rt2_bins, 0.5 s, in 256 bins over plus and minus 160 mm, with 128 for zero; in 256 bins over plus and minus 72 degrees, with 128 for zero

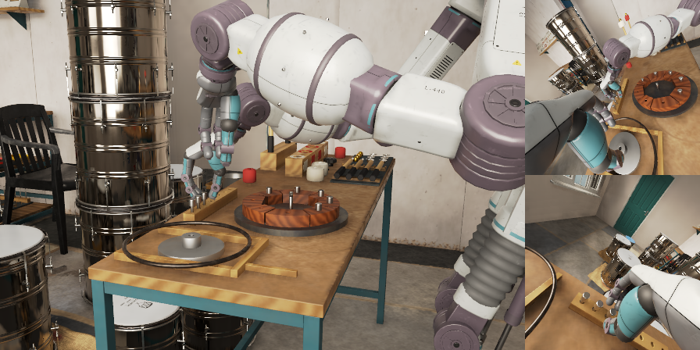R 682 157 63, 0 0 -100, 100 2 0, 25, tips 22 35 153, 34 80 155, 9 81 154. L 520 401 215, 0 0 -100, -64 76 0, 50, tips 21 -23 153, 29 -93 154, 6 -93 154. Camera 103 1283 390, 34 -91 -22, -94 -35 1

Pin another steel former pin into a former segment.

0 128 128 128 128 128 128 224 128 132 128 128 122 128 128 123 128 128 128 128 128 128 128 148 128 128 128 128 128 128 128 128 128
